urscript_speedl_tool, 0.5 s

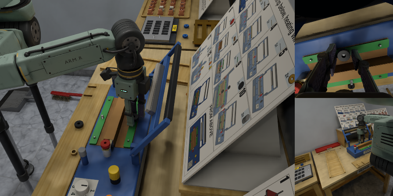R -58 573 609, 0 100 0, -38 0 -92, 33. Base. Camera 660, -2 64 77, 100 4 0

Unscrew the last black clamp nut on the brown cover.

speedl(in_tool([0.001, 0.000, 0.003, 0.00, 0.00, 1.75]), a=5)
rq_move(184)
set_base([0.000, 0.000, 0.000])
